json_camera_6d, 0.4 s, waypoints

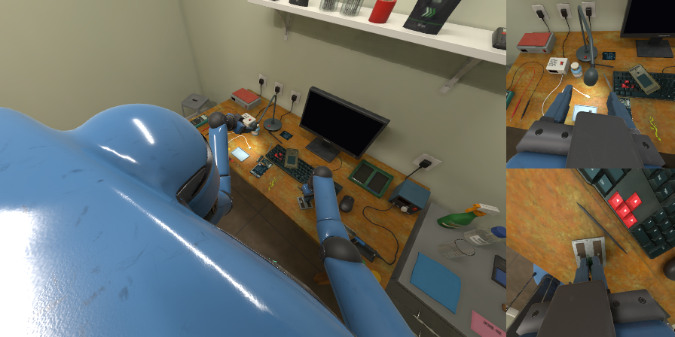R 279 156 869, 0 58 81, 98 -16 12, 9. L -43 -222 865, 44 -16 89, 68 70 -21, 66. Camera 851, 0 -58 -81
{"right": {"position": [0.279, 0.156, 0.869], "rotation": [-0.203, -0.797, 0.570, 0.979, -0.163, 0.121], "gripper": 0.009}, "left": {"position": [-0.043, -0.222, 0.865], "rotation": [0.585, -0.698, -0.413, 0.684, 0.698, -0.211], "gripper": 0.066}}

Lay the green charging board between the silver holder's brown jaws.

{"right": {"position": [0.279, 0.155, 0.871], "rotation": [-0.190, -0.798, 0.573, 0.982, -0.152, 0.113], "gripper": 0.007}, "left": {"position": [-0.042, -0.222, 0.864], "rotation": [0.585, -0.698, -0.413, 0.684, 0.699, -0.211], "gripper": 0.066}}
